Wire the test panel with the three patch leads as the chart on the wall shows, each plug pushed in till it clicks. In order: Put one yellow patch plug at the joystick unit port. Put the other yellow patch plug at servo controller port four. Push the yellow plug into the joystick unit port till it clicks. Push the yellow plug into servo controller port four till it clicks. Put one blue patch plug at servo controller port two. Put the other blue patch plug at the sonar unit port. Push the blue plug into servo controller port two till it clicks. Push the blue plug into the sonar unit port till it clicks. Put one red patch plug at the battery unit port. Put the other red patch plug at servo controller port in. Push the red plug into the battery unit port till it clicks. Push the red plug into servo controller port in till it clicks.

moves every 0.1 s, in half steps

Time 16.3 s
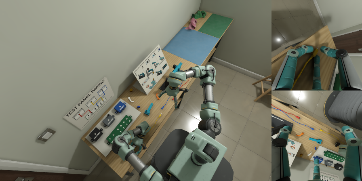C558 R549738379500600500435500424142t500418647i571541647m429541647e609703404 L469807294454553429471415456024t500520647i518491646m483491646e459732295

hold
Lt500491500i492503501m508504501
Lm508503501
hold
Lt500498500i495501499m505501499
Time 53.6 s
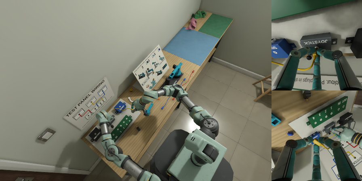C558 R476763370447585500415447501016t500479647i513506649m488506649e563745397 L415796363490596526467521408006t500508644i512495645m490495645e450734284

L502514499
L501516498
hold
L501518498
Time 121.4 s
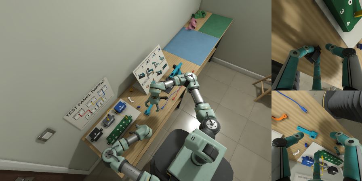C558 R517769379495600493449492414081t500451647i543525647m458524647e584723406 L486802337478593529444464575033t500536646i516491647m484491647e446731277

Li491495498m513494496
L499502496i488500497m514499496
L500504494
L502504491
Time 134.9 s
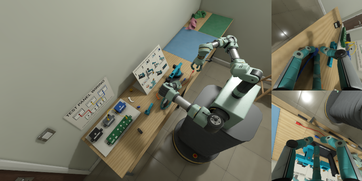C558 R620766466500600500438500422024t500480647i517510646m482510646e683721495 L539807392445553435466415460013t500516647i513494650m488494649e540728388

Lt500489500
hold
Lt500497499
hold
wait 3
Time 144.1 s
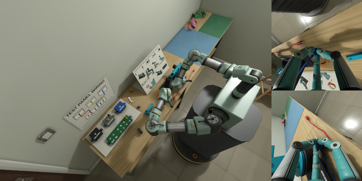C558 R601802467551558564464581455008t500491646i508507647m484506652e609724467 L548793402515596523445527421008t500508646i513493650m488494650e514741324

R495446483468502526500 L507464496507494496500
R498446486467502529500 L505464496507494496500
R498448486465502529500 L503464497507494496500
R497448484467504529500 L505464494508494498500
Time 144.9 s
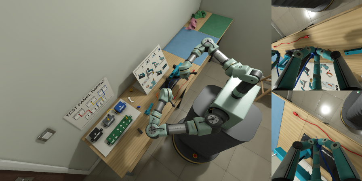C558 R598785459525592530440539431008t500491646i508507647m484506652e634714485 L549781400518593532453537420008t500508646i513493650m488494650e513738317

R497450482465504529500 L503464495505494496500
R496450480465504529500 L503464497505494496500
R496452480468506531500 L503464497507492496500
R496454480468506531500 L505464494508492498500
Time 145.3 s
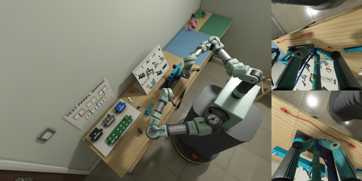C558 R596777455507599509433512427008t500491646i508507647m484506652e647716491 L550775400518591537457541419008t500508646i513493650m488494650e513737315

R498456480469508530500 L504464493507492496500
R498458480469508530500 L502464493507494496500
R500460479470508532500 L503464495507494496500
R499462482468506533500 L503464495508494498500
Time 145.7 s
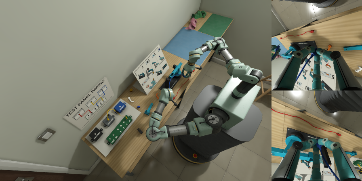C558 R595770452491599493430488430008t500491646i508507647m484506652e659721494 L550770399519589541461545419008t500508646i513493650m488494650e513735312

R501464481468506533500 L502464493508494498500
R499464482469508530500 L502466493505494496500
R499468484475506527500 L502472493505494496500
R498476488479504521500 L503478495
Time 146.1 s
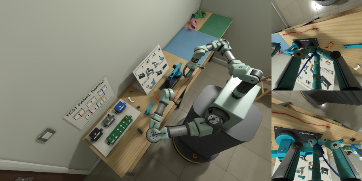C558 R594763448470592474432461438008t500491646i508507647m484506652e670728495 L550763398519587545466549420008t500508646i513493650m488494650e513734310

R500486492 L503486495
hold
hold
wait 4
L502498499
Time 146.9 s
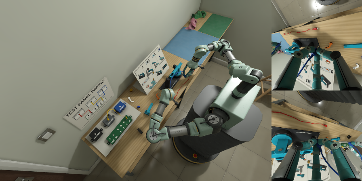C558 R594762447467590471433456440008t500491646i508507647m484506652e673730495 L550762398519587546466549420008t500508646i513493650m488494650e513733310

hold
R501496498
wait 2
R501498498 B500502500
B500507500
B501515500
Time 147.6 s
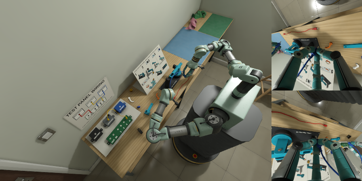C558 R594762447467590471433456440008t500491646i508507647m484506652e672730494 L550762398519587545466549420008t500508646i513493650m488494650e513733309

B501523500
B501532500
B501539501
B501546501
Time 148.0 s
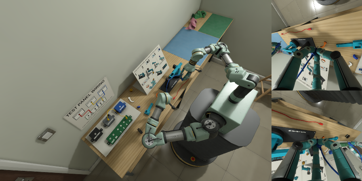C558 R585762438467590471433456440008t500491646i508507647m484506652e663730485 L541762388519587546466549420008t500508646i513493650m488494650e504733299

B502552501
B502558500
B502562500
B502566501
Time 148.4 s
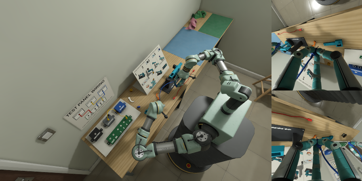C558 R569762421467590471433456440008t500491646i508507647m484506652e648730468 L525762371519587546466549420008t500508646i513493650m488494650e488733282

B502569501
B502572501
B503573501
B503572501
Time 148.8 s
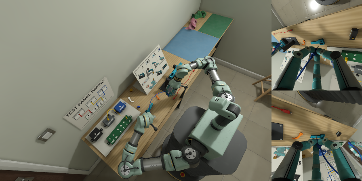C558 R549762398467590471434456440008t500491646i508507647m484506652e628730446 L505762349518587546466549420008t500508646i513493650m488494650e469733261

B502571501
B502569501
B502567500
B502563500
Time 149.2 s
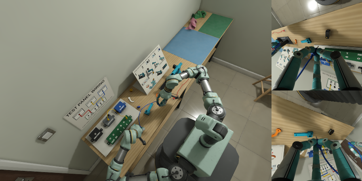C558 R529762377467590471434456439008t500491646i508507647m484506652e608730425 L485762327518587546467549420008t500508646i513493650m488494650e449733239

B502558501
B502553501
B502547500
B501540500
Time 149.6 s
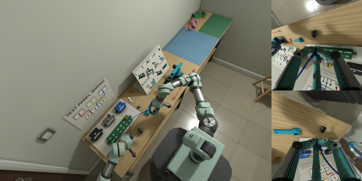C558 R515762362468590471434456439008t500491646i508507647m484506652e592730409 L471763312518587546467550420008t500508646i513493650m488494650e434733223

B501532501
B501524501
B501516500
B500508500
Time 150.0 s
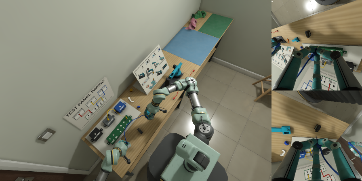C558 R506762352468590471434456439008t500491646i508507647m484506652e585730401 L462762302518587546467550420008t500508646i513493650m488494650e427733215

hold
hold
hold
hold
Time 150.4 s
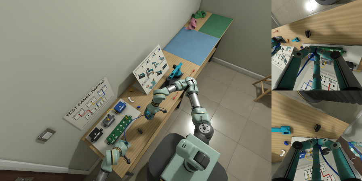C558 R506762352467590471434456439008t500491646i508507647m484506652e584730400 L462762303518587546467549420008t500508646i513493650m488494650e426733214

hold
R492498507501500502500 L494502508
R485498519502498506500 L491506524502498499500
R473500533504498507500 L484512543
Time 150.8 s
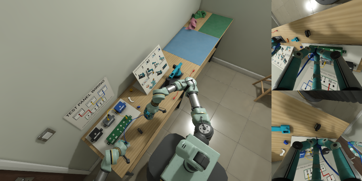C558 R504762353466590471435456439008t500491646i508507647m484506652e584730400 L461763304518587546467550420008t500508646i513493650m488494650e426734215

R465502544505496511500 L480516556502496501500
R460504548505496511500 L475518562502496501500
R459502552506496513500 L474518564502496501500
R459502552506496513500 L474516564504496501500
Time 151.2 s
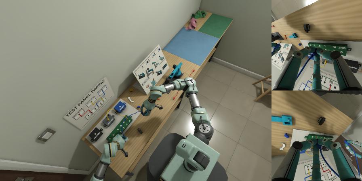C558 R497763362462588473439453436008t500491646i508507647m484506652e583731400 L457767315517586547469550420008t500508646i513493650m488494650e426736223

R457500551506496513500 L476516564505496503500
R457504551506496513500 L475518562505496503500
R456506549506496513500 L475522562502496501500
R456508549506496513500 L474526560502496501500
